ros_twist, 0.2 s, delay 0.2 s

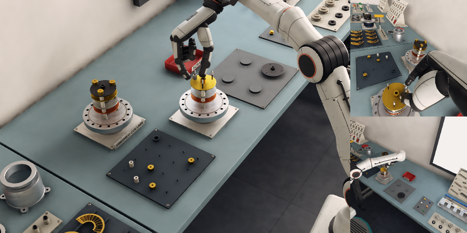R 642 -130 148, -28 32 -91, 76 65 0, 10, tips 22 44 176, 22 88 178, 10 61 99, -14 58 89, -30 56 80. Base. Camera 3 968 1079, 41 -63 -66, -86 -51 -5

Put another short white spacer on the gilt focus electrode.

twist: {linear: {x: 0.008, y: 0.080, z: 0.114}, angular: {x: 0.01, y: 0.01, z: -0.26}}
gripper: {position: 0.011}
thumb: {thumb_x: 0.003, thumb_y: 0.016, thumb_z: 0.000}
index: {index_x: 0.000, index_y: 0.000, index_z: 0.000}
middle: {middle_x: 0.004, middle_y: -0.003, middle_z: 0.012}
ring: {ring_x: 0.000, ring_y: 0.001, ring_z: 0.006}
little: {little_x: -0.002, little_y: -0.002, little_z: 0.005}
cmd_vel: {linear: {x: 0.000, y: 0.000}, angular: {z: 0.00}}
